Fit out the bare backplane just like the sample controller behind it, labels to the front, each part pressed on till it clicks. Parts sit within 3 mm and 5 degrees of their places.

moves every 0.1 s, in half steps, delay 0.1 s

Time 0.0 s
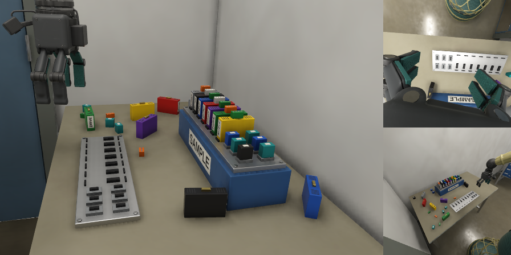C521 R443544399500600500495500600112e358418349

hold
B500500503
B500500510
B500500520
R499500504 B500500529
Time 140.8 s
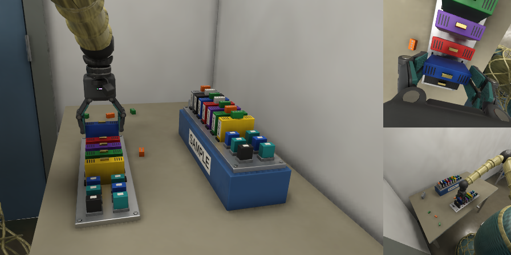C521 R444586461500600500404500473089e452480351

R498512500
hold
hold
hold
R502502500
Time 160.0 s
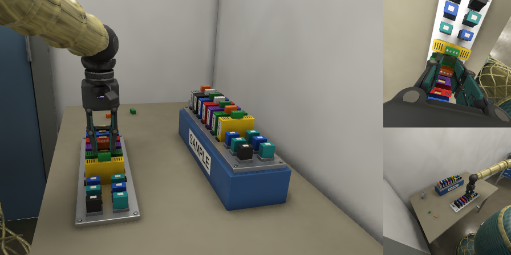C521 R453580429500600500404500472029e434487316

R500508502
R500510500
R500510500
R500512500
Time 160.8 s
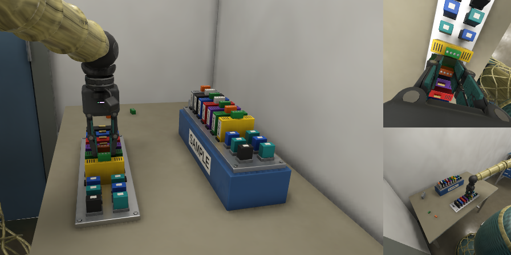C521 R453584429500600500404500472029e435488316

hold
hold
R500508502e503510497
R500502502500500500514
R500502502500500500513
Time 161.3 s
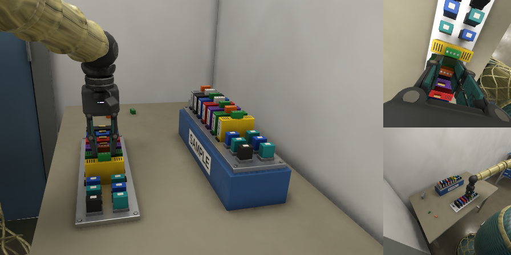C521 R453584429500600500404500472029e435489316

hold
hold
R500498500
R499496504
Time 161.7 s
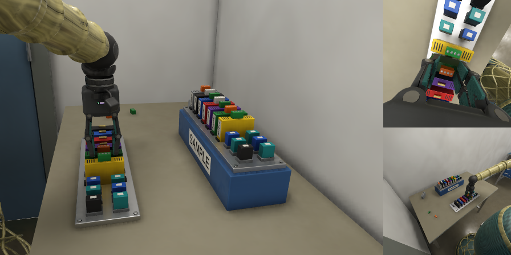C521 R453584429500600500404500472042e435489316

R498498510
R496508509
R497516503
R500500500
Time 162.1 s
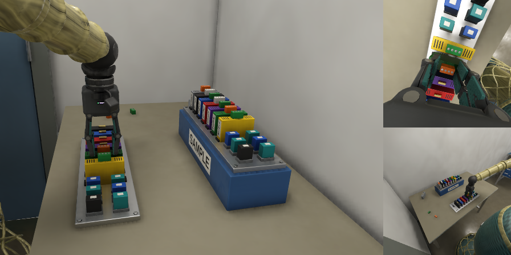C521 R452585431500600500404500472042e436488318

R500478500
R500460502
R499454506500502500500e489486495
R499470522500512500500e507486516
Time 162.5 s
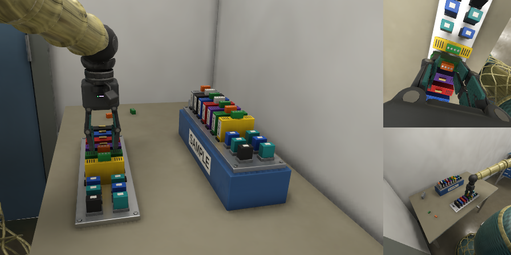C521 R452579431500600500404500472042e434486317

R499490543500520500500
R497500569500526500500
R494500591500530500504e547462594
R496500603500532500500e550464609
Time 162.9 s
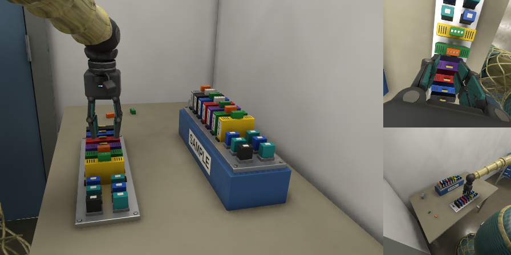C521 R452577442500600500401500488042e438481326

R499502608500532500500e548466617
R498502610502532500500e542468618
R496506610502532500500e536474616
R494508609502532500500e532480617
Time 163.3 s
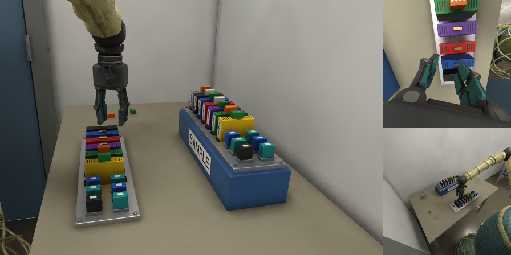C521 R451577465500600499401500513046e448473351

R496506610502530500500e526484616
R496504610502530498500e520488615
R497506608500530498500e514492612
R497506606502530500500e509494608
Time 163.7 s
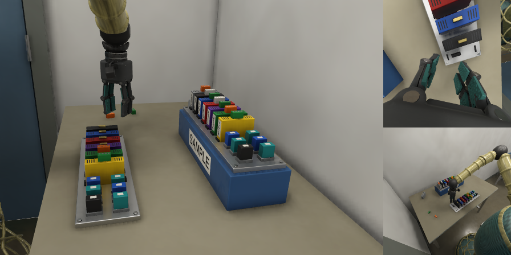C521 R450579489500600499406500535046e454469377

R499506606502530500500e505498608
R499508606502530498500e501500607
R499510608502530498500e497504606
R497512606502530498500e493508605
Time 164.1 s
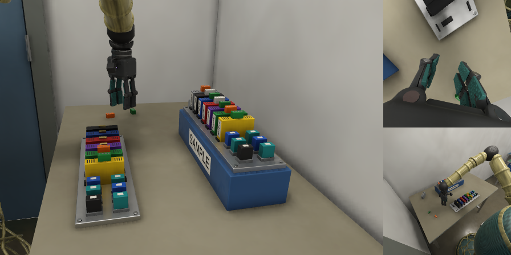C521 R449580512500600499417500556046e455468402

R497514606500530498500e491512605
R499520606502532500500e489516606
R502526605502532500500e488522602
R501528598502530498500e485526597
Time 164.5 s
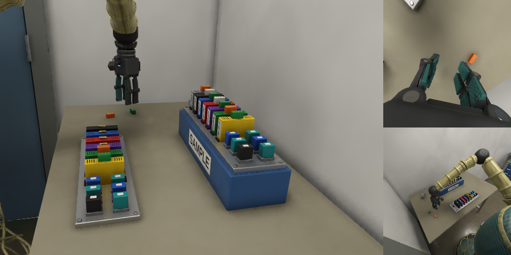C521 R449584535499600499432500574046e453471425

R496526591502530498500e481524588
R494528572502526498500e484522572
R497528553500520498500e488520555
R500522529500514498500
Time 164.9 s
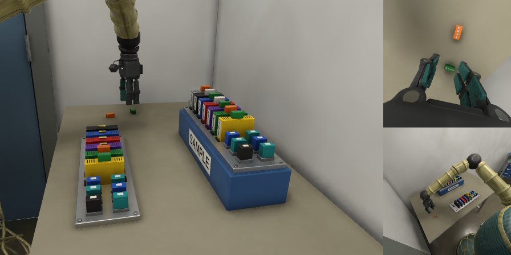C521 R447591553500600499449500586046e449477445

R501516513502510498500
R501508504
hold
R500500500500500500500
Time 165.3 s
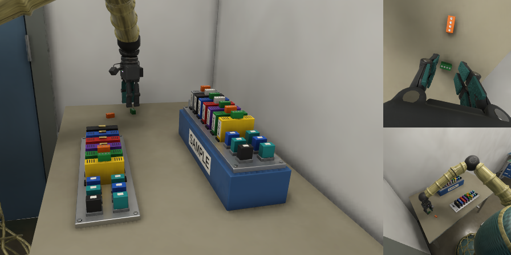C521 R447593556500600500454500589046e448479450

hold
R500502498
R502512498
R502522498
R502530500
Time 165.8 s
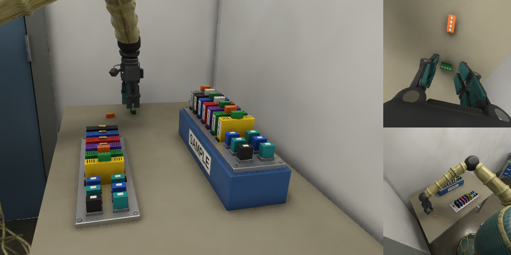C521 R448595556500600500454500589046e448479450

R500530500
R498522500
R498514500e506512501
Re504508499
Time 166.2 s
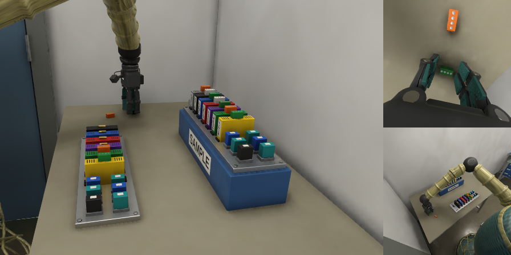C521 R448601556500600500454500589046e448482452

R500502500
R500500502500500500460
R498500502500500500460
R500500500500500500460
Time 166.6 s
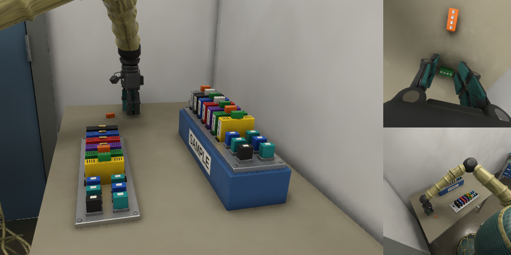C521 R448601556500600500454500589038e449483452

R500500500500500500471
R500498500
R500486500
R500472500
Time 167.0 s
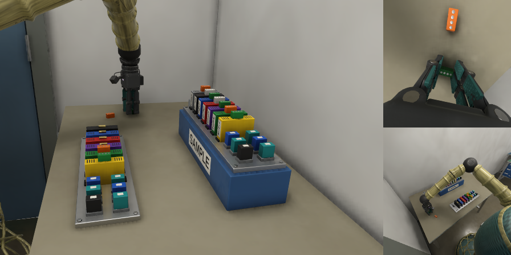C521 R448601556500600500454500589029e449483452

R498464500
R498462502
R500474502e500494492
Re505504495
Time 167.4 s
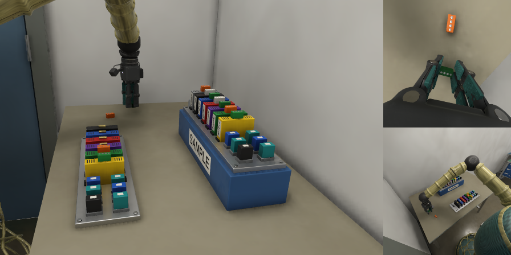C521 R448594556500600500454500589029e447479450

hold
hold
R500488490500494500500
R501476478500486500500
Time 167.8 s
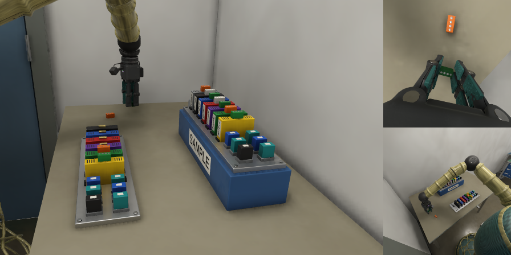C521 R448593556500600500453500588029e448479450

R502470453500478500500
R501470429500472500500e516476428
R502468408500468502500e521476404
R501472394500466502500e521478396
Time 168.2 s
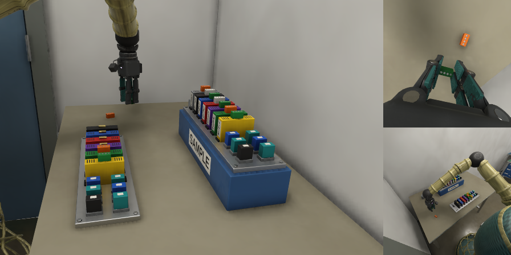C521 R448588546501600500441500581029e450474439

R502478390498466502500e517480393
R502480390498466500500e513484392
R502484390498466500500e510490390
R501488385498466502500e506494389
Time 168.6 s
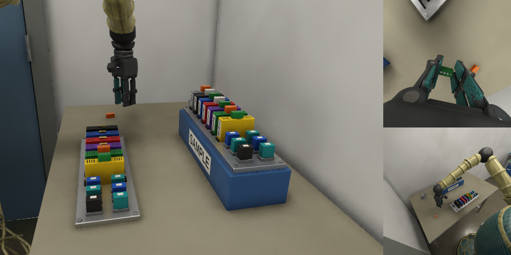C521 R449582520501600501420500560029e454470416

R498490387498468502500e502496388
R497488391498468502500e500498389
R497490391498466502500e496504389
R500492389498466500500e490508385
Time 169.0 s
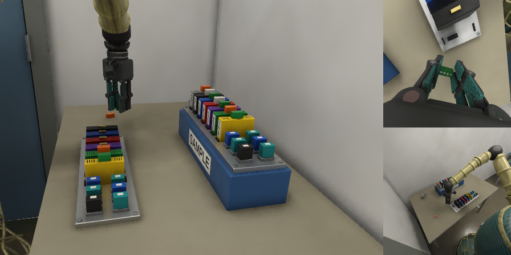C521 R449579496500600501408500539029e455469391

R500494387498468500500e485514382
R503494386498468500500e480516379
R502498388498466502500e475522382
R503502392498466502500e472526385
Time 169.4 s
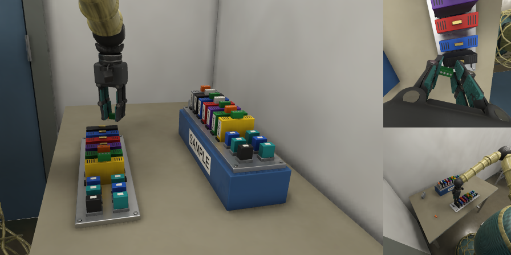C521 R449578471501600501401500514029e452471364

R504502398498466502500e468528393
R502498406498468500500e465528400
R500500414498470500500e463528408
R500502426498474500500e466528423
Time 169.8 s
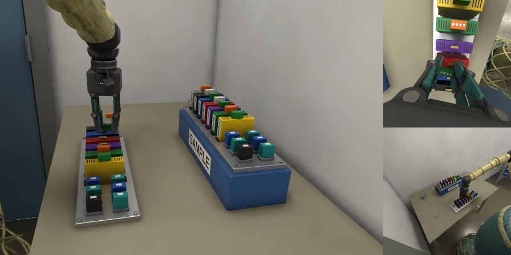C521 R450578450500600501401500489029e445478340

R500504445498478500500e474524443
R500504463498480500500e483516464
R500508482e495510485
R501512494
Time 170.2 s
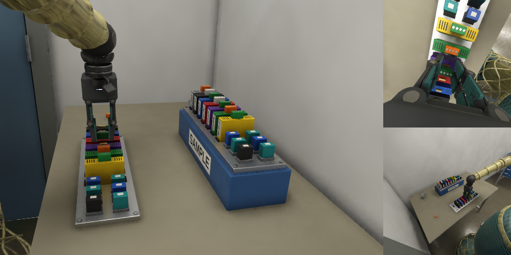C521 R450579439500600501404500473029e439483326

hold
hold
hold
R500502502500498500500
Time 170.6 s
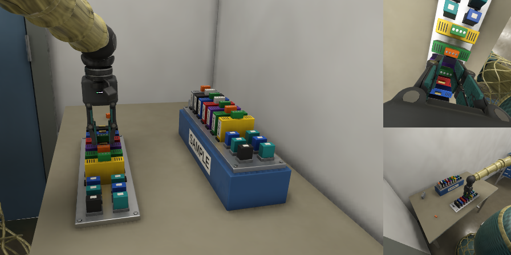C521 R450580439500600500404500473029e439484325

R500506502
R500510502
R500512502
R500512500
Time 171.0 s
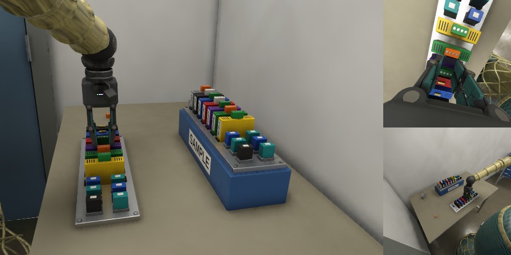C521 R450582439500600500404500473029e440484326

R500512500
R500512502
R500514502
hold
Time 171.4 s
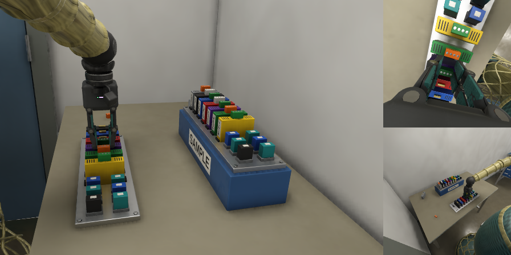C521 R450583439501600500404501473029e441484326

hold
R500508502
R500502502500500502515
R500502502500500500513
hold
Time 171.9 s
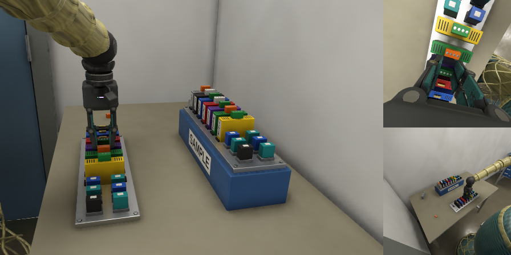C521 R450583439500600500404500473035e440484326

hold
hold
R499496506
R495496511
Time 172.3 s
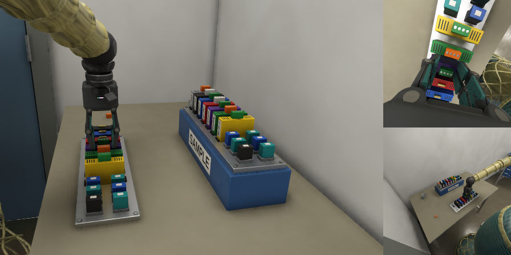C521 R450584439500600500404500473042e441484326

R495508511e510504512
R499516506e510510508
R500500502e502502502
R500476500e491492496
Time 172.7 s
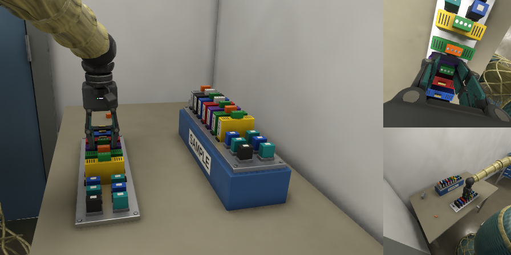C521 R450585441500600500404500473042e442484328

R502448500500502500500e482480490
R507426504500504500500e477472491
R526422510500508500500e484472500
R551426517500514500500e491472512
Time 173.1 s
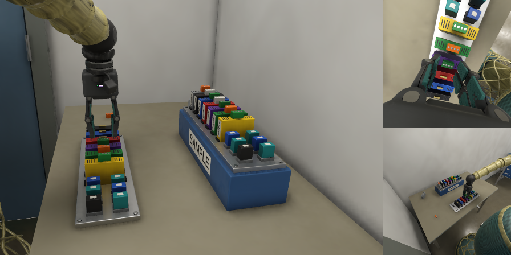C521 R450575441500600500403500474042e439481327

R574432525498518500500e502474527
R586440529498520500504e512478537
R594454531500520500500e518482541
R598468530500520500500e523486546
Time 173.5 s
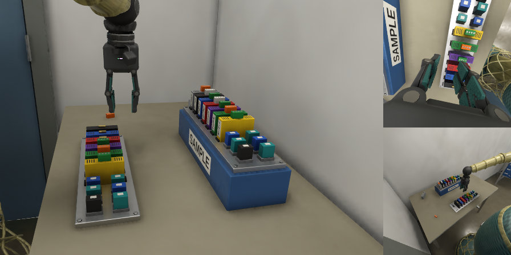C521 R465560446500600500401500486042e439475332

R602478531500520500500e528494551
R605480533500520498500e529496555
R605478535500520498500e530496560
R603478533500520498500e529498562
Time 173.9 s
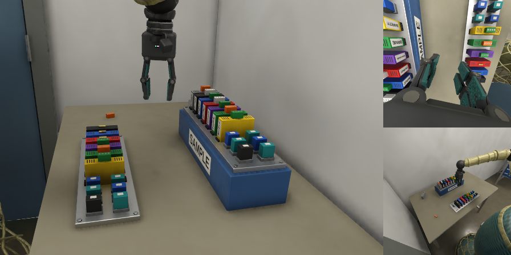C521 R487554453499600500400499501046e444473343

R603484533500520498500e529502562
R603492533500520498500e532506567
R605496533498520498500e532510570
R603498533498520498500e533516573
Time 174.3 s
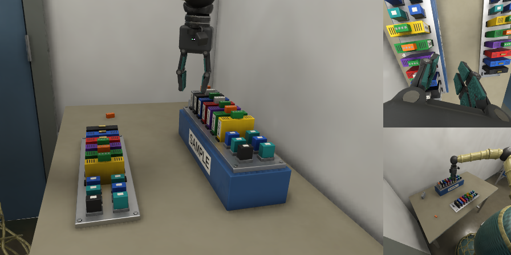C521 R510550460499600500401499517046e451474357

R603502533501520496500e533520575
R606508531501520496500e532524579
R604522531498520498500e533536581
R598536530498520498500e533544581
